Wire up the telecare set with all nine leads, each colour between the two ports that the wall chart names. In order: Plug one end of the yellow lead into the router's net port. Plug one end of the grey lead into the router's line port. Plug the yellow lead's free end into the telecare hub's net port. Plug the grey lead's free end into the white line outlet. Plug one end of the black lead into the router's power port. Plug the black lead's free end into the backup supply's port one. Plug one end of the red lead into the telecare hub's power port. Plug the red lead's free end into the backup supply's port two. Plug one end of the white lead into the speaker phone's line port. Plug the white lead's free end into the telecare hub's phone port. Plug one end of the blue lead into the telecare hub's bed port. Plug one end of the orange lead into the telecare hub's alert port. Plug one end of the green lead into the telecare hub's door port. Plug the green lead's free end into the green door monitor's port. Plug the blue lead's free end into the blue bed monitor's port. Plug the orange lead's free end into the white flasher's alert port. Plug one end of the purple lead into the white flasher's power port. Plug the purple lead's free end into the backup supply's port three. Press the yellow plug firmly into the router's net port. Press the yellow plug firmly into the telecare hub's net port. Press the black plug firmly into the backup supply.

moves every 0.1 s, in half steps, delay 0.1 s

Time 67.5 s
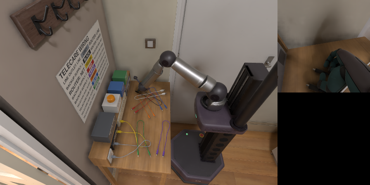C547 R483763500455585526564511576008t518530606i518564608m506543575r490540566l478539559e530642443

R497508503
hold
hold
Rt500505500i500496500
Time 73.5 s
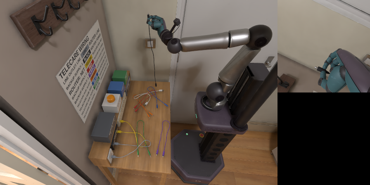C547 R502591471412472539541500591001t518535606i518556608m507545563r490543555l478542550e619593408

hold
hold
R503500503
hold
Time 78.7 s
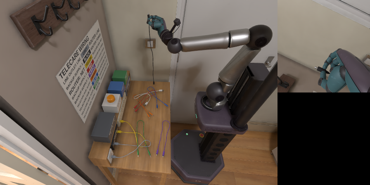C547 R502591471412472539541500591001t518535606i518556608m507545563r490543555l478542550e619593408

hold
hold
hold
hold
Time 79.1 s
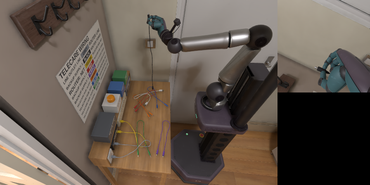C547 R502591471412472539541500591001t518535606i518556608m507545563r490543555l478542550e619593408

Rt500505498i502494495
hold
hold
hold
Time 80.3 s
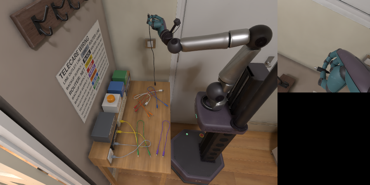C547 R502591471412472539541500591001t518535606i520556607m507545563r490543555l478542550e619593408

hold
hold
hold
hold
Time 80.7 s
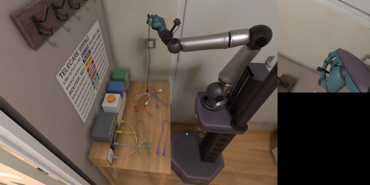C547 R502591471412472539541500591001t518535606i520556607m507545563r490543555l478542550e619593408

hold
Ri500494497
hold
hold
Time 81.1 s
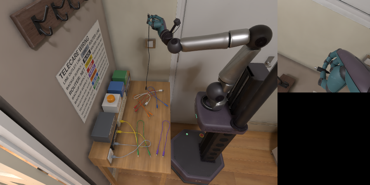C547 R502591471412472539541500591001t518535606i519556608m507545563r490543555l478542550e619593408

hold
hold
hold
hold
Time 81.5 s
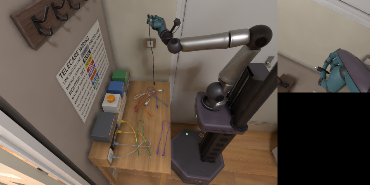C547 R502591471412472539541500591001t518535606i519556608m507545563r490543555l478542550e619593408

hold
hold
hold
hold
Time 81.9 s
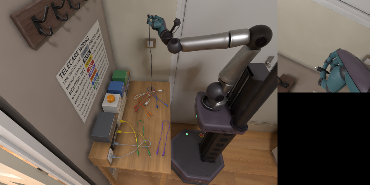C547 R502591471412472539541500591001t518535606i519556608m507545563r490543555l478542550e619593408

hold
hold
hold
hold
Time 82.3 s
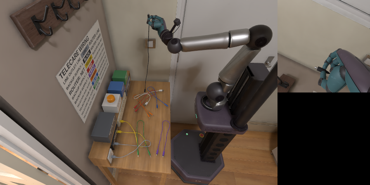C547 R502591471412472539541500591001t518535606i519556608m507545563r490543555l478542550e619593408

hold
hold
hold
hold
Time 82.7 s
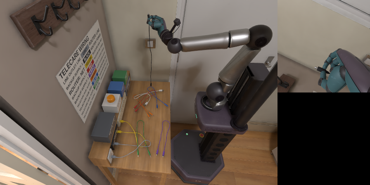C547 R502591471412472539541500591001t518535606i519556608m507545563r490543555l478542550e619593408

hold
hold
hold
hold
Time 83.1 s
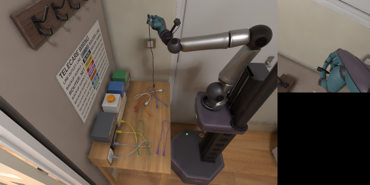C547 R502591471412472539541500591001t518535606i519556608m507545563r490543555l478542550e619593408

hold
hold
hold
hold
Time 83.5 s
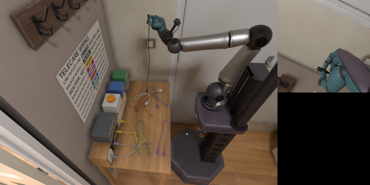C547 R502591471412472539541500591001t518535606i519556608m507545563r490543555l478542550e619593408

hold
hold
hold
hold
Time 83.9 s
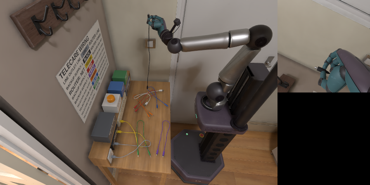C547 R502591471412472539541500591001t518535606i519556608m507545563r490543555l478542550e619593408

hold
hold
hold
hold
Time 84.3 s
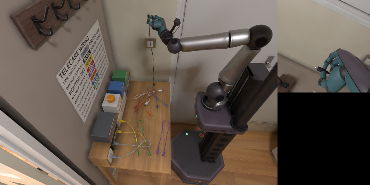C547 R502591471412472539541500591001t518535606i519556608m507545563r490543555l478542550e619593408

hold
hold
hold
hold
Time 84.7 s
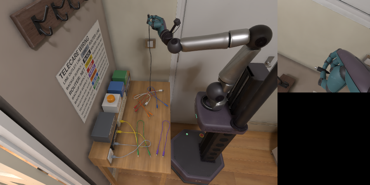C547 R502591471412472539541500591001t518535606i519556608m507545563r490543555l478542550e619593408

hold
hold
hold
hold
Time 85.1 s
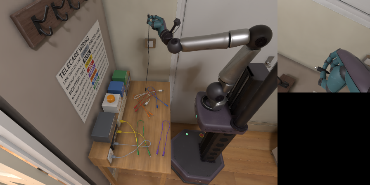C547 R502591471412472539541500591001t518535606i519556608m507545563r490543555l478542550e619593408

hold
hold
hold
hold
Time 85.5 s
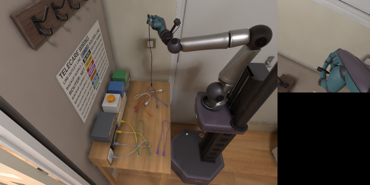C547 R502591471412472539541500591001t518535606i519556608m507545563r490543555l478542550e619593408

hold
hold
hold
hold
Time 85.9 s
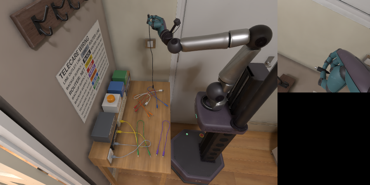C547 R502591471412472539541500591001t518535606i519556608m507545563r490543555l478542550e619593408

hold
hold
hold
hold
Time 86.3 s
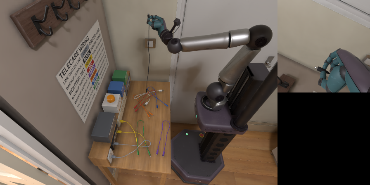C547 R502591471412472539541500591001t518535606i519556608m507545563r490543555l478542550e619593408

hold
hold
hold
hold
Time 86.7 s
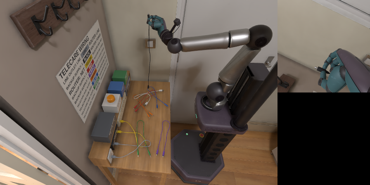C547 R502591471412472539541500591001t518535606i519556608m507545563r490543555l478542550e619593408

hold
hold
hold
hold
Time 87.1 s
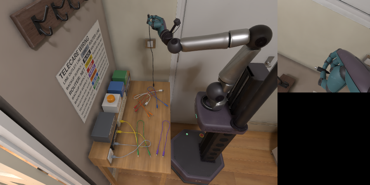C547 R502591471412472539541500591001t518535606i519556608m507545563r490543555l478542550e619593408

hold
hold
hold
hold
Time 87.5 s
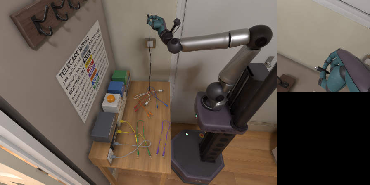C547 R502591471412472539541500591001t518535606i519556608m507545563r490543555l478542550e619593408

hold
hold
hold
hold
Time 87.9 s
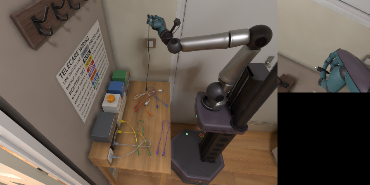C547 R502591471412472539541500591001t518535606i519556608m507545563r490543555l478542550e619593408

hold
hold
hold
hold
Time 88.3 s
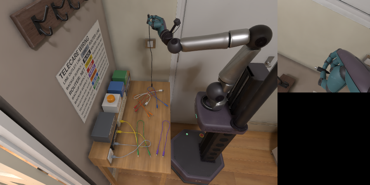C547 R502591471412472539541500591001t518535606i519556608m507545563r490543555l478542550e619593408

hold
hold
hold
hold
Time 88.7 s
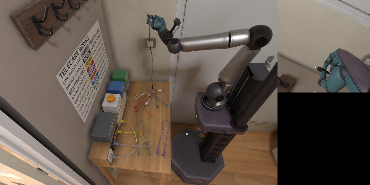C547 R502591471412472539541500591001t518535606i519556608m507545563r490543555l478542550e619593408

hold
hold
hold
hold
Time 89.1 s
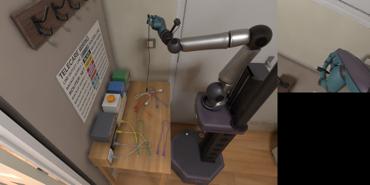C547 R502591471412472539541500591001t518535606i519556608m507545563r490543555l478542550e619593408

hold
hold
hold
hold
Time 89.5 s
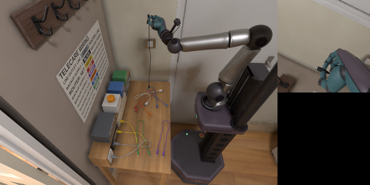C547 R502591471412472539541500591001t518535606i519556608m507545563r490543555l478542550e619593408

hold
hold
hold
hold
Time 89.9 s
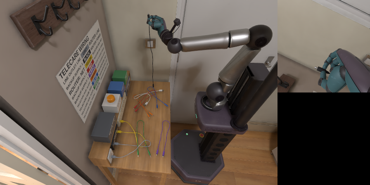C547 R502591471412472539541500591001t518535606i519556608m507545563r490543555l478542550e619593408

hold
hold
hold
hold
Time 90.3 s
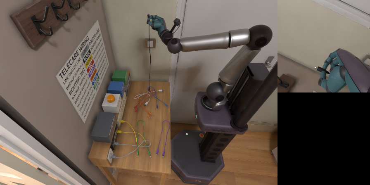C547 R502591471412472539541500591001t518535606i519556608m507545563r490543555l478542550e619593408

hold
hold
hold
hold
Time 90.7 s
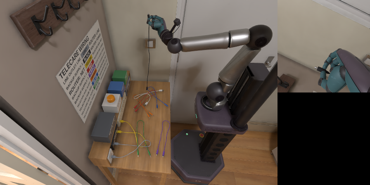C547 R502591471412472539541500591001t518535606i519556608m507545563r490543555l478542550e619593408

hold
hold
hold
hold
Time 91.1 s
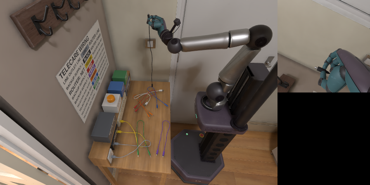C547 R502591471412472539541500591001t518535606i519556608m507545563r490543555l478542550e619593408

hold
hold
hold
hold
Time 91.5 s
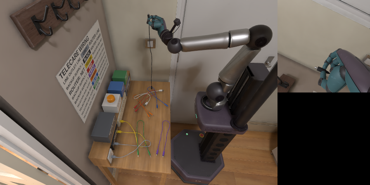C547 R502591471412472539541500591001t518535606i519556608m507545563r490543555l478542550e619593408

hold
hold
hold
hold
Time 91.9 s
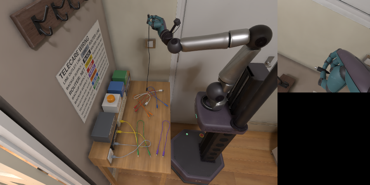C547 R502591471412472539541500591001t518535606i519556608m507545563r490543555l478542550e619593408

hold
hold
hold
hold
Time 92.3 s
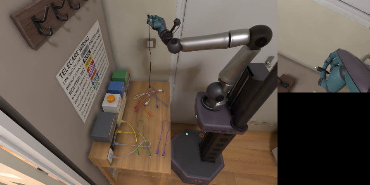C547 R502591471412472539541500591001t518535606i519556608m507545563r490543555l478542550e619593408

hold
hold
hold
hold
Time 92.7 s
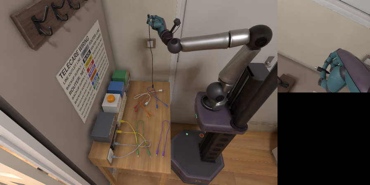C547 R502591471412472539541500591001t518535606i519556608m507545563r490543555l478542550e619593408

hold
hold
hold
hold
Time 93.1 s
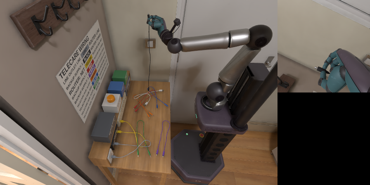C547 R502591471412472539541500591001t518535606i519556608m507545563r490543555l478542550e619593408

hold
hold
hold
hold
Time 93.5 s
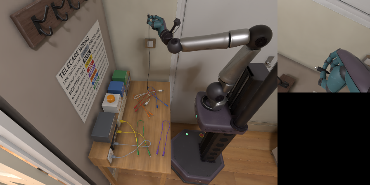C547 R502591471412472539541500591001t518535606i519556608m507545563r490543555l478542550e619593408

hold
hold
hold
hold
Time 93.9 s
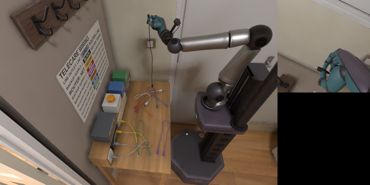C547 R502591471412472539541500591001t518535606i519556608m507545563r490543555l478542550e619593408

Rt501506497
hold
hold
hold
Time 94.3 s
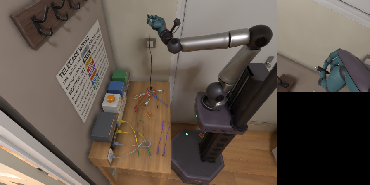C547 R502591471412472539541500591001t518535606i519556608m507545563r490543555l478542550e619593408

hold
hold
hold
hold
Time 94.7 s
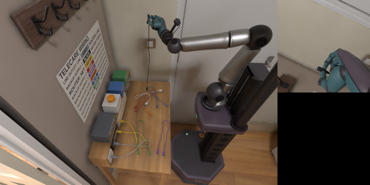C547 R502591471412472539541500591001t518535606i519556608m507545563r490543555l478542550e619593408

hold
hold
hold
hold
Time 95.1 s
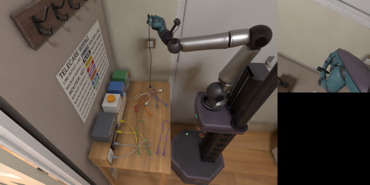C547 R502591471412472539541500591001t518535606i519556608m507545563r490543555l478542550e619593408

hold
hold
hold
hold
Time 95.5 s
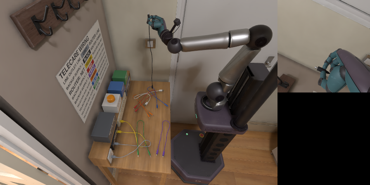C547 R502591471412472539541500591001t518535606i519556608m507545563r490543555l478542550e619593408

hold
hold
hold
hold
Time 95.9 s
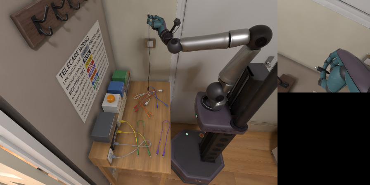C547 R502591471412472539541500591001t518535606i519556608m507545563r490543555l478542550e619593408

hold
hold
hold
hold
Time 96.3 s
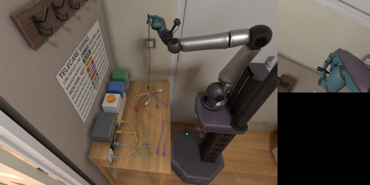C547 R502591471412472539541500591001t518535606i519556608m507545563r490543555l478542550e619593408

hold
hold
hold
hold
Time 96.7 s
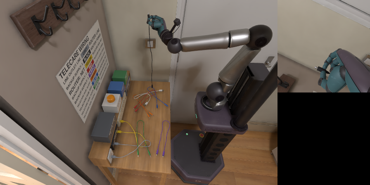C547 R502591471412472539541500591001t518535606i519556608m507545563r490543555l478542550e619593408

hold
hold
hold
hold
